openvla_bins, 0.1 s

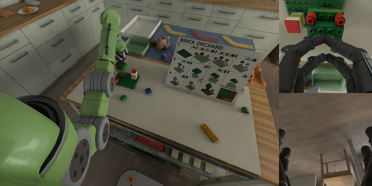R 590 579 425, 16 70 69, 63 -61 47, 126, tips 18 -74 147, 18 74 147, -18 74 147, -18 -74 147. L -113 -214 789, 7 44 89, -95 -25 20, 0, tips 18 3 146, 18 -7 147, -18 -4 147, -18 6 146. Base. Head 24 52. Camera 1509, 0 -61 -79

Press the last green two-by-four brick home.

128 128 128 128 128 128 255 128 128 128 128 128 128 128 128 128 128 128 128 128 129 129 128 128 128 0 128 128 128 128 128 128 128 128 128 128 128 128 128 128 128 128 128
